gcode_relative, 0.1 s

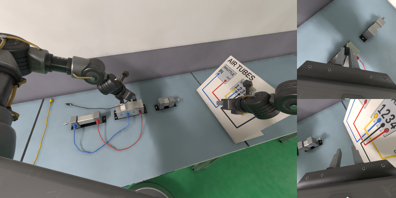R 591 -276 177, 64 17 -75, 26 -97 0, 32. L 576 202 135, 48 -28 -83, -51 -86 0, 14. Base. Head 12 50. Camera 125 16 673, 64 13 -76, 20 -98 0

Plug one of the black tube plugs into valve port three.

T2 G91 G1 X-12.4 Y-5.4 Z-0.4 A0.4 B-0.1 C6.3 S0.4
